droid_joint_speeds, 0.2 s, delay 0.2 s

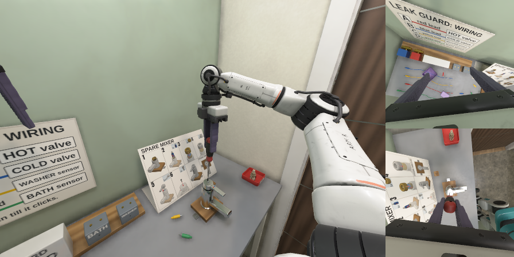R joints 147 66 -125 91 -70 108 132, 406 -436 317, -1 -3 -100, -94 35 -1, 31. L joints 124 7 -81 47 98 -106 65, 567 64 459, 31 -8 -95, 33 -93 19, 128. Torso joints 392. Base. Camera 135 -66 553, 66 -67 -33, -71 -70 0

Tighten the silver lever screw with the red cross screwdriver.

[-0.08, 0.03, 0.16, -0.01, -0.05, 0.06, -1.10, 1.00, 0.00, -0.02, 0.00, -0.02, 0.00, 0.00, -0.01, 0.00, 0.000, 0.000, 0.000, 0.00]
